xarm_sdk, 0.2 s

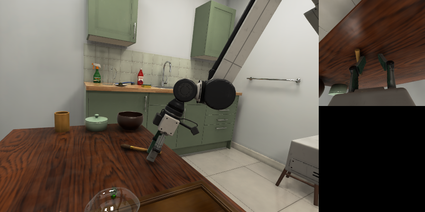R 389 546 767, 15 35 -93, -92 40 0, 40. Base. Camera -81 771 1032, 88 -45 -17, -44 -89 8
arm.set_servo_cartesian([388.8, 545.9, 767.0, -179.9, 22.2, -113.7])
arm.set_gripper_position(271)
base.move(0.0, 0.0, 0.0)

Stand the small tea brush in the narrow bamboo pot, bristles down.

arm.set_servo_cartesian([395.1, 542.5, 785.0, -180.2, 21.8, -116.3])
arm.set_gripper_position(291)
